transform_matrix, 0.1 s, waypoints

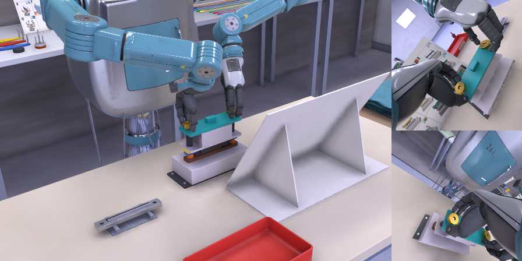R 417 -73 163, 1 -1 -100, -97 24 -1, 40, tips 15 18 124, 24 73 125, 6 74 125. L 419 68 161, 0 1 -100, -91 41 1, 40, tips 16 -18 125, 24 -74 126, 6 -73 125. Base. Camera 1396 -706 713, -75 50 -44, 57 82 -3
right matrix: -0.240 -0.971 0.007 0.417 -0.971 0.240 -0.007 -0.073 0.005 -0.009 -1.000 0.163; gripper: 0.040; thumb: 0.015 0.018 0.124; index: 0.024 0.073 0.125; middle: 0.006 0.074 0.125
left matrix: -0.411 -0.912 -0.005 0.419 -0.911 0.411 0.012 0.068 -0.009 0.009 -1.000 0.161; gripper: 0.040; thumb: 0.016 -0.018 0.125; index: 0.024 -0.074 0.126; middle: 0.006 -0.073 0.125
base: 0.000 0.000 0.000

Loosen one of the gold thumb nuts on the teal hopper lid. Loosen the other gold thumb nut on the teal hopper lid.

right matrix: -0.606 -0.796 0.000 0.416 -0.796 0.606 -0.001 -0.074 0.001 -0.001 -1.000 0.164; gripper: 0.039; thumb: 0.015 0.019 0.124; middle: 0.007 0.074 0.126
left matrix: -0.745 -0.667 -0.007 0.418 -0.667 0.745 0.007 0.067 0.000 0.010 -1.000 0.161; gripper: 0.039; thumb: 0.015 -0.019 0.125
base: -0.001 -0.001 0.000
